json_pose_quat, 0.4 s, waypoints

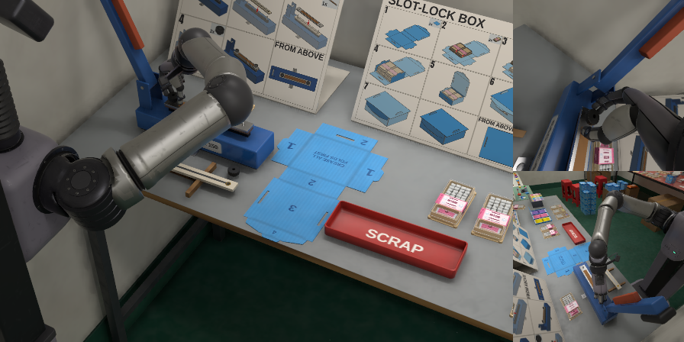R 542 8 100, 0 -1 -100, 41 91 -1, 33, tips 12 16 104, 20 62 106, 6 62 105, -8 34 55. Camera -685 -938 1239, 64 38 -67, 49 -87 -3
{"arm": {"position": [0.542, 0.008, 0.100], "rotation": [0.002, 0.208, 0.978, -0.006], "gripper": 0.033, "thumb": [0.012, 0.016, 0.104], "index": [0.020, 0.062, 0.106], "middle": [0.006, 0.062, 0.105], "ring": [-0.008, 0.034, 0.055]}}

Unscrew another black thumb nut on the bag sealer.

{"arm": {"position": [0.541, 0.011, 0.098], "rotation": [-0.003, 0.553, 0.833, 0.001], "gripper": 0.034, "thumb": [0.013, 0.016, 0.104], "middle": [0.006, 0.063, 0.105], "ring": [-0.009, 0.034, 0.054]}}
